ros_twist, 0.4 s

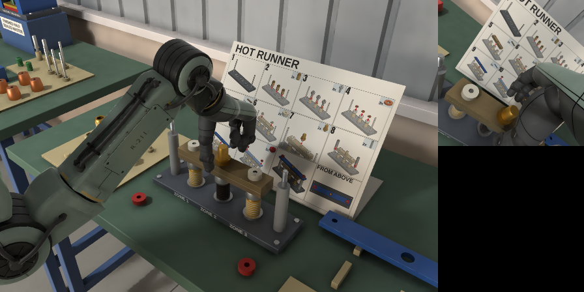R 482 238 136, 0 0 -100, 78 63 0, 74, tips 19 9 149, 31 103 150, 9 103 150, -13 48 80. Base. Camera 341 -407 597, 16 81 -56, 98 -20 -1

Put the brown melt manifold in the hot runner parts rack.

twist: {linear: {x: -0.001, y: 0.002, z: -0.018}, angular: {x: 0.00, y: 0.00, z: 0.00}}
gripper: {position: 0.068}
thumb: {thumb_x: -0.001, thumb_y: 0.012, thumb_z: 0.000}
index: {index_x: 0.000, index_y: -0.003, index_z: 0.000}
middle: {middle_x: 0.000, middle_y: -0.005, middle_z: 0.000}
ring: {ring_x: 0.000, ring_y: 0.000, ring_z: 0.000}
cmd_vel: {linear: {x: 0.000, y: 0.000}, angular: {z: 0.000}}
